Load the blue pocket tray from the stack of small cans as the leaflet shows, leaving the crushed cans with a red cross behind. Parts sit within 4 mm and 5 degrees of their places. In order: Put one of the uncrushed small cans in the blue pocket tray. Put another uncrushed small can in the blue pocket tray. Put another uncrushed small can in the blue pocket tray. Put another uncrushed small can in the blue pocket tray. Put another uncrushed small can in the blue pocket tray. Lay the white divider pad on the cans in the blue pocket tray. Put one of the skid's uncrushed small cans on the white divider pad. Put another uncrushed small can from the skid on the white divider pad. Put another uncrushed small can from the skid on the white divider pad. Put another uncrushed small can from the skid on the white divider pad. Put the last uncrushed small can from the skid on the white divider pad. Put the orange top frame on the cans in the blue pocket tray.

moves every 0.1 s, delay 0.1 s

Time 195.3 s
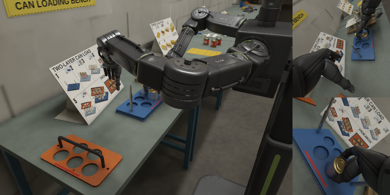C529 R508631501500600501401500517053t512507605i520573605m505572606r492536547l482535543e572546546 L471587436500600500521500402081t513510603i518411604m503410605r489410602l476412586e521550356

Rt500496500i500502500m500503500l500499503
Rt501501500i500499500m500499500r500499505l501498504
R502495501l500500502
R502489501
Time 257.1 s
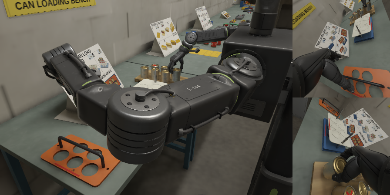C529 R542617542500600501408501462046t513508605i521568605m505567605r492534551l482533546e632558531 L447587397500600500521500402081t513510603i518411604m503410605r489410602l476412586e497549316

R479476453500517501500
R479480458499519501500r500501498l500501499
R478484464499520501500
R475487469499521501500
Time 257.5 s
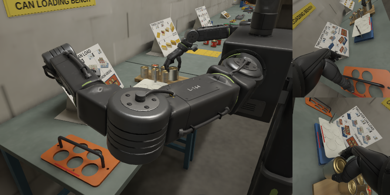C529 R535609527500600502402500480046t513508605i520568605m505568605r492534549l482533544e632557532 L447587396500600500521500402081t513510603i518411604m503410605r489410602l476412586e497549316

R470489472500521500500e467500510
R463491472500519500500
R458493472500517501500r499501499l500501499
R460499474500513501500
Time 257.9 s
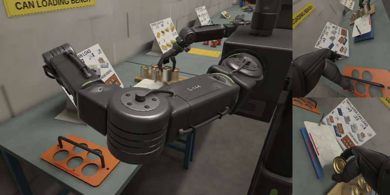C529 R523605516501600501400500506046t513508605i520568605m505568605r492535548l482534544e616558535 L447587396500600500521500402081t513510603i518411604m503410605r489410602l476412586e497549316

R466506479500509501500
R478512486
R489514492
R497510496
